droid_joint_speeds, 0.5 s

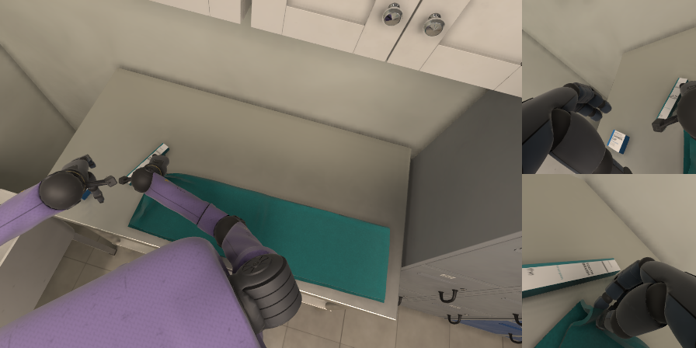R joints 33 6 -36 76 -14 -84 68, 559 -163 33, 4 -1 -100, 82 -58 3, 0, tips 15 33 106, 26 46 108, 7 46 108. L joints 83 11 -78 101 46 -99 82, 477 -11 277, 0 0 -100, -100 0 0, 83, tips 17 11 104, 26 -92 107, 7 -92 107. Torso joints 489. Camera 20 -188 1034, 34 -26 -91, -48 -87 7

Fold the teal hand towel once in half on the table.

[0.00, 0.00, 0.00, 0.00, 0.00, 0.00, 0.00, 1.00, 0.000, 0.000, 0.000, 0.000, 0.000, 0.000, 0.000, 0.000, 0.000, 0.00, 0.00, 0.00, 0.00, 0.00, 0.00, 0.00, 0.00, 0.000, 0.000, 0.000, 0.000, 0.000, 0.000, 0.000, 0.000, 0.000, 0.000]
